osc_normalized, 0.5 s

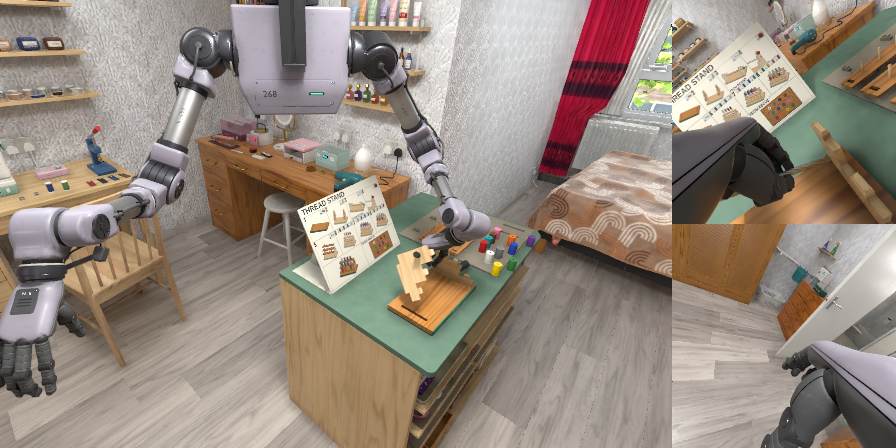R 593 -426 1010, 0 0 -100, 100 0 0, 96, tips 15 -12 123, 26 105 124, 5 106 125, -16 106 122, -40 102 103. L 166 430 836, 0 0 -100, 77 64 0, 0, tips 14 -40 123, 21 -58 125, 5 -53 124, -12 -43 55, -28 -40 51. Base. Camera 1051 -20 1510, -86 12 -49, 13 99 2

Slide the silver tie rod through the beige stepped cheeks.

[0.000, 0.000, 0.000, 0.000, 0.000, 0.000, -1.00, 0.000, 0.000, 0.000, 0.000, 0.000, 0.000, 0.000, 0.000, 0.000, 0.000, 0.000, 0.000, 0.000, 0.000, 0.000, -0.060, 0.074, 0.010, 0.009, 0.017, 0.003, 1.00, 0.006, 0.007, 0.007, 0.000, 0.000, 0.000, 0.000, 0.009, -0.006, 0.000, 0.000, 0.000, 0.000, 0.000, 0.000, 0.000, 0.000, 0.000]
